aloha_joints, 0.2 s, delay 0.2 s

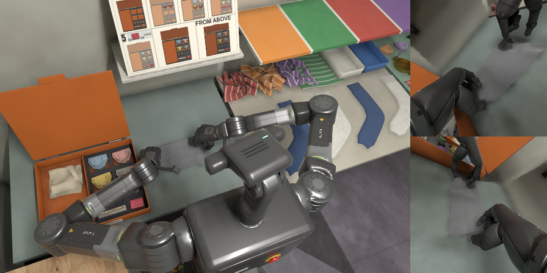R joints 89 43 -104 119 -126 41 -143, 416 -42 834, 3 5 -100, 57 82 6, 14, tips 15 27 124, 15 68 125, 6 44 74, -9 40 66, -21 39 59. L joints 55 58 -71 134 32 -69 57, 399 155 832, 6 -2 -100, -94 35 -6, 36, tips 15 -23 124, 21 -73 125, 4 -74 125, -13 -72 122, -28 -75 109. Torso joints 250. Base. Camera -114 215 1901, 46 -23 -86, -34 -94 7
[0.965, 1.013, -1.238, 2.341, 0.559, -1.199, 0.996, 0.37, 0.015, -0.023, 0.124, 0.021, -0.073, 0.125, 0.004, -0.074, 0.125, -0.013, -0.072, 0.122, -0.028, -0.075, 0.109, 1.549, 0.744, -1.820, 2.083, -2.206, 0.710, -2.499, 0.15, 0.015, 0.027, 0.124, 0.015, 0.068, 0.125, 0.006, 0.044, 0.074, -0.009, 0.040, 0.066, -0.021, 0.039, 0.059, 0.250, 0.000, 0.000, 0.000]

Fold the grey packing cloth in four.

[0.957, 1.014, -1.240, 2.341, 0.544, -1.192, 1.002, 0.30, 0.015, -0.023, 0.124, 0.021, -0.071, 0.125, 0.004, -0.071, 0.125, -0.013, -0.071, 0.121, -0.028, -0.074, 0.110, 1.544, 0.743, -1.820, 2.083, -2.215, 0.709, -2.494, 0.15, 0.015, 0.026, 0.124, 0.014, 0.068, 0.125, 0.006, 0.043, 0.074, -0.010, 0.040, 0.066, -0.021, 0.039, 0.059, 0.250, 0.000, 0.000, 0.000]
